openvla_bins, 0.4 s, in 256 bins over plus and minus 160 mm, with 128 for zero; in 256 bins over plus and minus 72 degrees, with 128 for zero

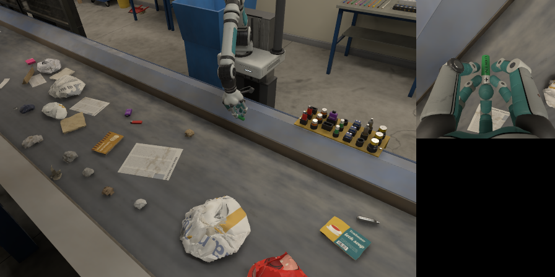R 147 -128 1560, 25 71 66, -72 59 -37, 28, tips 0 -30 147, 30 -10 146, 10 11 148, 13 -17 93, -13 -6 148. Base. Camera 1189, -8 -74 -66

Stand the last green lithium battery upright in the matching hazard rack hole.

216 111 99 122 100 126 21 128 128 128 128 128 128 128 128 128 128 128 128 128 128 128 128 128 128
